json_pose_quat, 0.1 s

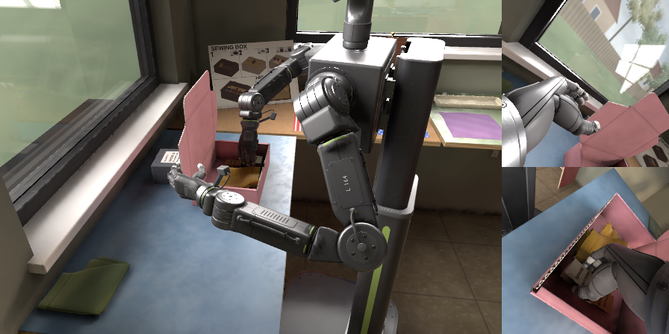R 374 -101 41, 6 -23 -97, -24 94 -24, 31, tips 13 17 105, 18 61 106, 3 60 105, -11 60 102, -23 57 92. L 385 280 223, 47 -88 -3, -88 -47 -3, 42, tips 13 -12 104, 18 -67 106, 4 -67 105, -11 -67 102, -23 -69 92. Base. Camera -118 1001 753, 35 -78 -52, -91 -41 -1
{"right": {"position": [0.374, -0.101, 0.041], "rotation": [0.015, -0.126, 0.985, -0.120], "gripper": 0.031, "thumb": [0.013, 0.017, 0.105], "index": [0.018, 0.061, 0.106], "middle": [0.003, 0.060, 0.105], "ring": [-0.011, 0.060, 0.102], "little": [-0.023, 0.057, 0.092]}, "left": {"position": [0.385, 0.280, 0.223], "rotation": [0.350, 0.610, -0.378, 0.602], "gripper": 0.042, "thumb": [0.013, -0.012, 0.104], "index": [0.018, -0.067, 0.106], "middle": [0.004, -0.067, 0.105], "ring": [-0.011, -0.067, 0.102], "little": [-0.023, -0.069, 0.092]}, "base": [0.000, 0.000, 0.000]}

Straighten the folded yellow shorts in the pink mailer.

{"right": {"position": [0.374, -0.101, 0.037], "gripper": 0.017, "thumb": [0.013, 0.030, 0.102], "index": [0.017, 0.052, 0.104], "middle": [0.003, 0.056, 0.105], "ring": [-0.010, 0.058, 0.101], "little": [-0.023, 0.056, 0.092]}, "left": {"position": [0.389, 0.281, 0.223], "rotation": [0.355, 0.613, -0.357, 0.609], "gripper": 0.043, "middle": [0.003, -0.067, 0.105]}}
